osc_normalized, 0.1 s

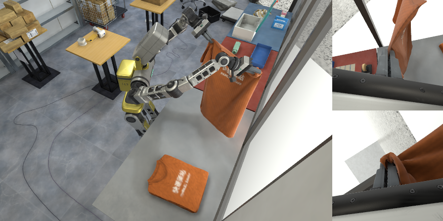R 717 -203 666, 95 3 -31, -31 25 -92, 3. L 481 54 661, 75 -32 -57, -58 -74 -35, 2. Base. Camera 334 -1064 1391, -7 60 -80, 99 12 1

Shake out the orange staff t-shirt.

[0.000, 0.000, 0.000, 0.000, 0.000, 0.000, 0.91, 0.000, 0.000, 0.000, 0.000, 0.000, 0.000, 1.00, 0.000, 0.000, 0.021]
